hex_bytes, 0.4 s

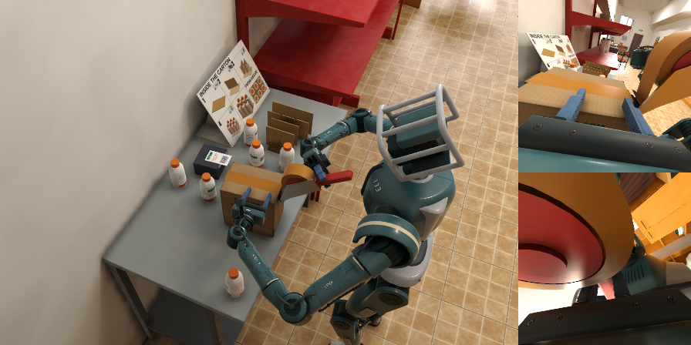R 202 1220 946, 17 -29 -94, 52 84 -17, 23. L -16 1326 974, 34 14 93, 94 0 -34, 66. Base. Camera 2432, -1 78 63, 100 1 0

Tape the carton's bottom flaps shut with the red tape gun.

81D83C7E3800800800FEF800800800800800800663800800800
